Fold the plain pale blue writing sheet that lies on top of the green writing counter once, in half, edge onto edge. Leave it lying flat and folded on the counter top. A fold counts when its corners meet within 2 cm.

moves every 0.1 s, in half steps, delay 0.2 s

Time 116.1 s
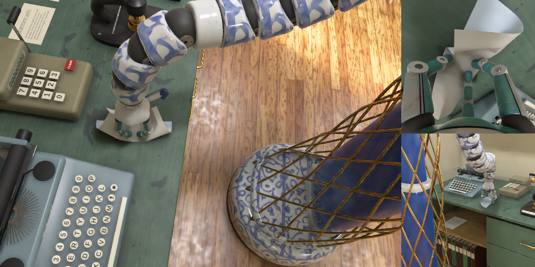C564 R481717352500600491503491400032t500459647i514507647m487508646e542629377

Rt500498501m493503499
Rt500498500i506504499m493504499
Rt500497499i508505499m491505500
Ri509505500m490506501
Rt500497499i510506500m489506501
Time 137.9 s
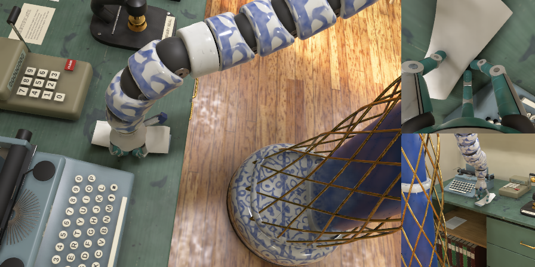C564 R479718338500600499495499400038t500446647i512506647m487506647e538624361

hold
R501504503497500501500
R501502503
R501502503496500500500
Ri503500499m501502499
Ri505499499m502503499
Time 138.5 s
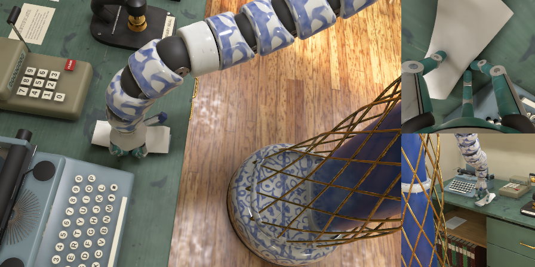C564 R479718338500600498496498400038t500447647i511508647m486506647e538624362

Rm502504498
Ri501500500m500501500
Rm499499500
Ri498500501
hold
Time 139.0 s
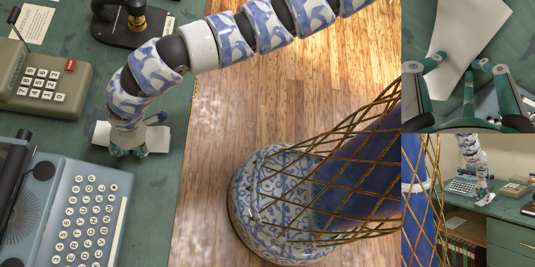C564 R479718338500600498495498400040t500447647i514508647m487508646e538624362

Ri499500500
R501502498500500500500
R501502498502500501500
hold
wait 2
Rt500512500
